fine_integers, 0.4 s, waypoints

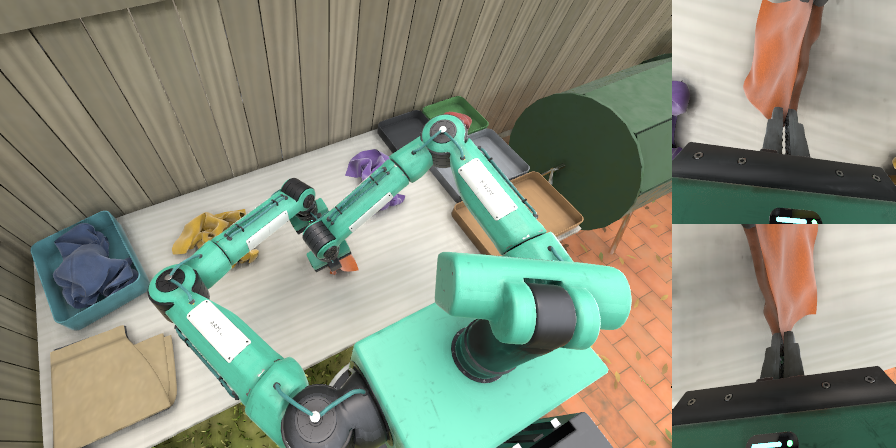R 457 31 103, 6 -23 -97, -3 -97 23, 2. L 579 30 105, -7 -22 -97, -2 97 -22, 5. Base. Camera 47 252 1067, 47 -25 -85, -44 -90 2
45743,3071,10306,29095,-270,930,215,57862,2961,10545,182,-30526,3460,462,0,0,0

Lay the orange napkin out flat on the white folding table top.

46047,8004,5421,27253,-354,881,0,57848,7767,5435,313,-30072,6292,626,-9,9,3
